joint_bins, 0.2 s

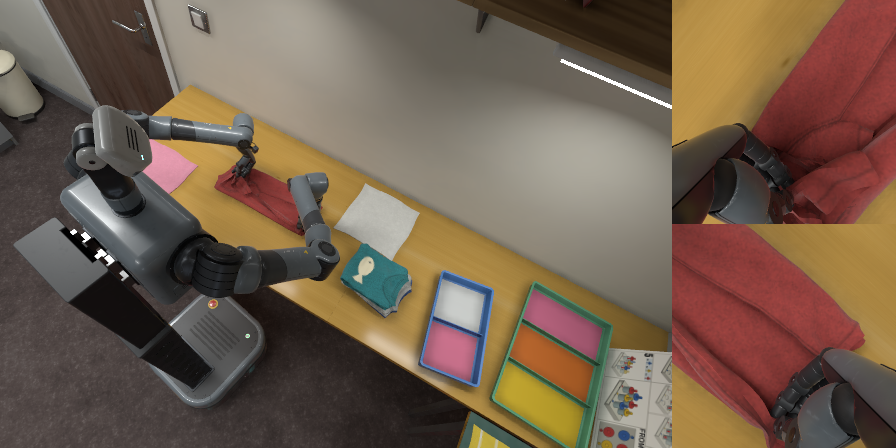R joints 50 36 -70 82 69 -82 44, 494 -111 853, -72 -12 -68, 67 12 -73, 0, tips 16 46 120, 24 56 124, 6 55 124, -13 50 121. L joints 40 47 -57 87 68 -85 41, 494 216 868, -73 2 -68, -68 3 73, 0, tips 17 -48 119, 25 -59 125, 6 -58 124, -13 -52 121. Torso joints 768. Base. Camera -64 -559 2115, 45 24 -86, 63 -77 11

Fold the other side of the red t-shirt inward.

130 124 128 120 129 128 124 0 128 128 128 128 128 128 128 128 128 128 128 128 133 122 128 115 129 128 122 0 128 128 128 128 128 128 128 128 128 128 128 128 128 128 128 128
